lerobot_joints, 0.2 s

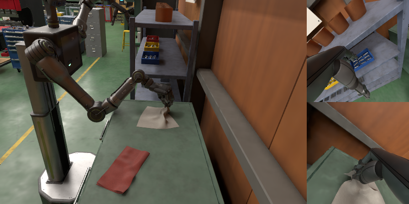R joints 36 4 103 -11 -83 16, 775 -221 1133, 33 -6 -94, 93 -16 34, 0, tips 18 44 149, 30 59 150, 10 61 150, -12 51 67, -26 50 60. L joints 42 117 130 111 -78 48, 400 409 1497, 0 0 -100, -100 0 0, 114, tips 18 13 147, 25 -124 148, 5 -125 149, -15 -125 145, -33 -123 122. Torso joints 896. Camera 681 -1287 1707, 0 88 -47, 100 2 5
{"right_j1.pos": 35.6, "right_j2.pos": 3.9, "right_j3.pos": 103.4, "right_j4.pos": -11.1, "right_j5.pos": -83.1, "right_j6.pos": 16.3, "right_grip.pos": 0, "right_thumb_x.pos": 18.5, "right_thumb_y.pos": 44.2, "right_thumb_z.pos": 149.1, "right_index_x.pos": 29.5, "right_index_y.pos": 59.4, "right_index_z.pos": 149.5, "right_middle_x.pos": 10.4, "right_middle_y.pos": 60.7, "right_middle_z.pos": 149.8, "right_ring_x.pos": -12.3, "right_ring_y.pos": 51.2, "right_ring_z.pos": 66.6, "right_little_x.pos": -26.1, "right_little_y.pos": 50.2, "right_little_z.pos": 60.4, "left_j1.pos": 42.1, "left_j2.pos": 117.5, "left_j3.pos": 129.7, "left_j4.pos": 111.1, "left_j5.pos": -77.9, "left_j6.pos": 48.0, "left_grip.pos": 100, "left_thumb_x.pos": 17.9, "left_thumb_y.pos": 12.6, "left_thumb_z.pos": 147.0, "left_index_x.pos": 25.1, "left_index_y.pos": -124.1, "left_index_z.pos": 148.4, "left_middle_x.pos": 4.8, "left_middle_y.pos": -124.5, "left_middle_z.pos": 149.1, "left_ring_x.pos": -14.9, "left_ring_y.pos": -125.2, "left_ring_z.pos": 144.7, "left_little_x.pos": -33.4, "left_little_y.pos": -123.0, "left_little_z.pos": 122.4, "t1.pos": 896.0}

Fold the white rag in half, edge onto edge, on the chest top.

{"right_j1.pos": 37.6, "right_j2.pos": 5.1, "right_j3.pos": 100.1, "right_j4.pos": -9.6, "right_j5.pos": -84.4, "right_j6.pos": 17.6, "right_grip.pos": 0, "right_thumb_x.pos": 21.1, "right_thumb_y.pos": 73.5, "right_thumb_z.pos": 138.0, "right_index_x.pos": 24.1, "right_index_y.pos": 45.8, "right_index_z.pos": 143.3, "right_middle_x.pos": 6.5, "right_middle_y.pos": 47.5, "right_middle_z.pos": 142.6, "right_ring_x.pos": -12.6, "right_ring_y.pos": 51.6, "right_ring_z.pos": 66.4, "right_little_x.pos": -25.6, "right_little_y.pos": 50.1, "right_little_z.pos": 60.3, "left_j1.pos": 41.7, "left_j2.pos": 117.9, "left_j3.pos": 129.6, "left_j4.pos": 111.3, "left_j5.pos": -77.3, "left_j6.pos": 47.8, "left_grip.pos": 100, "left_thumb_x.pos": 17.9, "left_thumb_y.pos": 12.6, "left_thumb_z.pos": 147.0, "left_index_x.pos": 25.1, "left_index_y.pos": -124.1, "left_index_z.pos": 148.4, "left_middle_x.pos": 4.8, "left_middle_y.pos": -124.5, "left_middle_z.pos": 149.1, "left_ring_x.pos": -14.9, "left_ring_y.pos": -125.2, "left_ring_z.pos": 144.7, "left_little_x.pos": -33.4, "left_little_y.pos": -122.9, "left_little_z.pos": 122.4, "t1.pos": 896.0}
